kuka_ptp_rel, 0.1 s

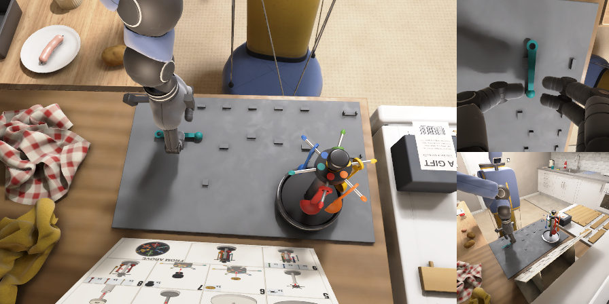R joints 123 29 -122 105 -71 27 -26, 741 -159 908, -7 -1 -100, -99 -12 7, 25, tips 0 -25 159, 15 23 160, -15 23 160. Torso joints 530. Base. Camera 1040 48 1555, -37 -12 -92, -21 98 -5

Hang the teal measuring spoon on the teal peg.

PTP_REL {A1 -0.34, A2 0.13, A3 -0.12, A4 0.02, A5 0.23, A6 -0.37, A7 -0.31}
